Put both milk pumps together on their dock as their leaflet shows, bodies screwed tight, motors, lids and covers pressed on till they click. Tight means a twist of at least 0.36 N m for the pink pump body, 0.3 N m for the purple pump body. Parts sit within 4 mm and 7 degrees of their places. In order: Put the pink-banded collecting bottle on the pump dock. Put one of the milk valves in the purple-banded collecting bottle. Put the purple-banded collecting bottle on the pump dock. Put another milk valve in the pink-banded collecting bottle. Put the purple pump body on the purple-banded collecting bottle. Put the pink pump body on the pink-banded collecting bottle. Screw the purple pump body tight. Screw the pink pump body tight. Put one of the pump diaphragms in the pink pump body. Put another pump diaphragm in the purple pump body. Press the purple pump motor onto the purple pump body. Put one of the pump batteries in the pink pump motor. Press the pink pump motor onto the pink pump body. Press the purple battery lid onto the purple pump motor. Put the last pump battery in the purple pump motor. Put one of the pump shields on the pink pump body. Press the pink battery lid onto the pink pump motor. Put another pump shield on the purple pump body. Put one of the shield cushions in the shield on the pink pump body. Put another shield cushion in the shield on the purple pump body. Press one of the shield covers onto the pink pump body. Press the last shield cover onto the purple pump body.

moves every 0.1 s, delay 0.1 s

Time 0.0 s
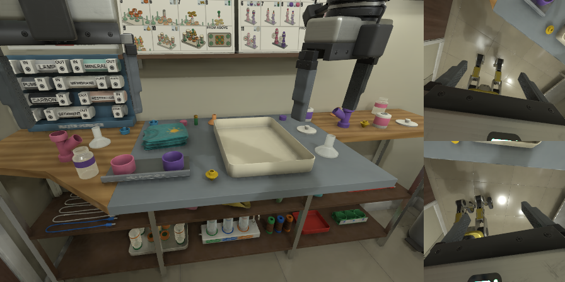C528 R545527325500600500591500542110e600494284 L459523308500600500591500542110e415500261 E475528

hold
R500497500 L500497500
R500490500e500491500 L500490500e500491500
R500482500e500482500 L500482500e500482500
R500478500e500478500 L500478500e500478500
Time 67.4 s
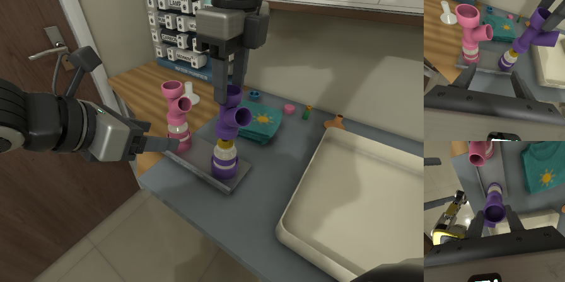C543 R507544326499600500560500580045e577494310 L480563316560557556571495429074e384529252 E479543

L539531507509512494500
L529528513507508496500
L519522514505505497500
L508512510
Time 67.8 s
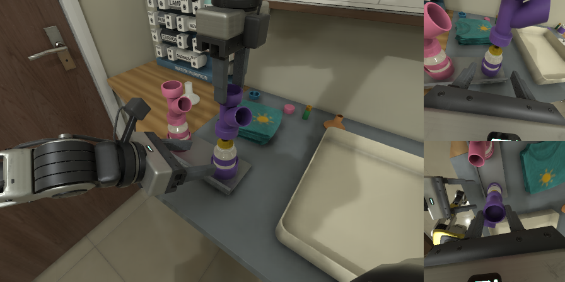C543 R507544326500600500561500580045e577494310 L496575318573545551558499418074e391543260 E479543

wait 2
L500500500500500500500
hold
L500500501
R500502500 L502501503
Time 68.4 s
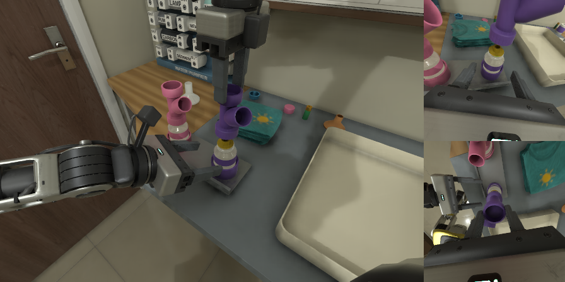C543 R507544326500600500561500580045e577494310 L497577320574544551557500418074e392544260 E479543

R500505501500500499500 L506503505
R500508501 L510506507
R500510501 L512507510
R500512501 L514508511
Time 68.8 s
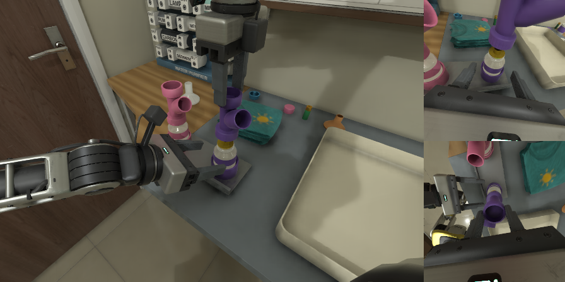C543 R507546327501600500561500580045e577495310 L500579322574544551557500418074e396546264 E479543

R500513501 L515509511
R500513500 L514508510
R501512500e501501500 L512506508
R500508500 L509505506
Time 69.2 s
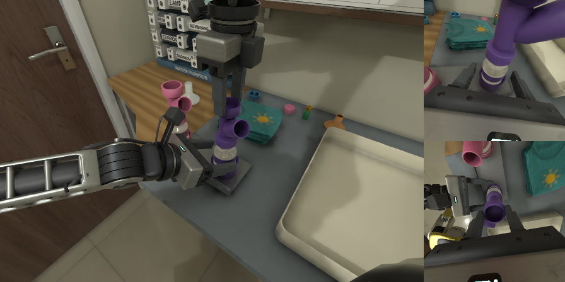C543 R507552327500600500560500580045e577497311 L507583327574544551557500418074e402549268 E479543

R500509500 L505504504
L502502503
hold
hold
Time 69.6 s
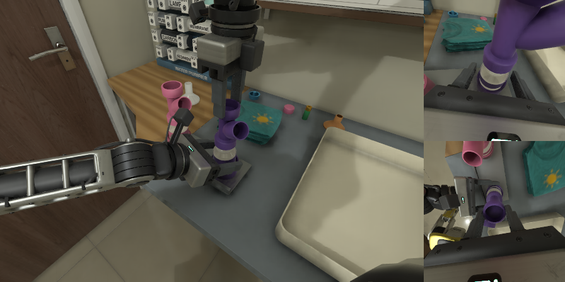C543 R506552327499600500561500580045e577497311 L509584328574544551557500418074e404550269 E479543

L500500501500500500460
L500500501500500500460
L500500501500500500460
L500500500500500500490
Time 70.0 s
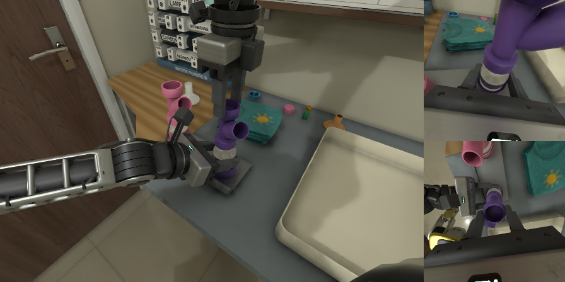C543 R506552327499600500561500580045e577497311 L509584329574544551557500418052e404550269 E479543

L500500500500500500490
R501509501 L500500500500500500490
hold
hold
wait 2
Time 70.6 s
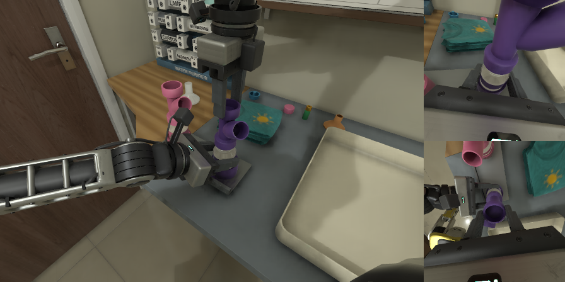C543 R506552327499600500561501580045e577497311 L509584328574544551557500418052e404550269 E479543

R500506500501500498500
R499502500
R500500500
R500498500
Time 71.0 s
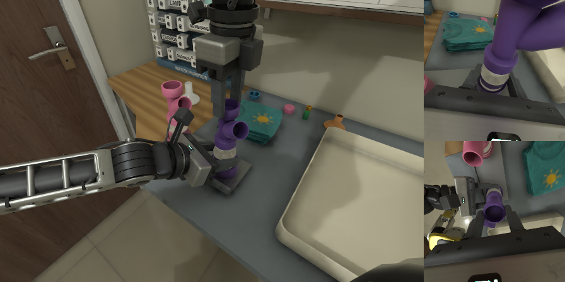C543 R506551327501600500560499580045e576496311 L509584328574544551557500418052e404550269 E479543

R500499500
R500501500
R500504500
R500505500
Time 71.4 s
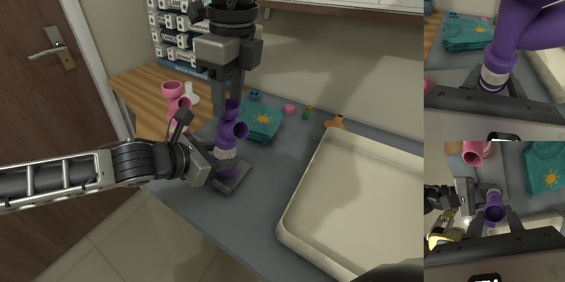C543 R506552327501600501560499580045e576496311 L509584328574544551557500418052e404550269 E479543

R500507500
R500509500
R500510500
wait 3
R501508500
R501506500
R500505499
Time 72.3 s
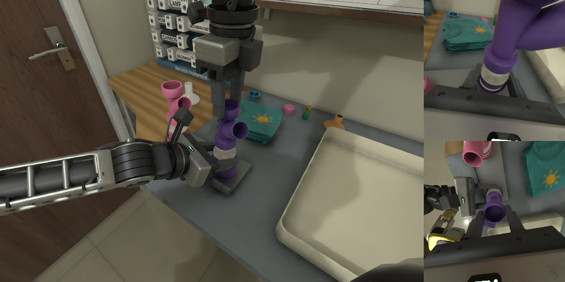C543 R506552327500600501560499580045e577497311 L509584328574543551557500418052e404551269 E479543

R500504499
R499504499
R499503500
R500503501
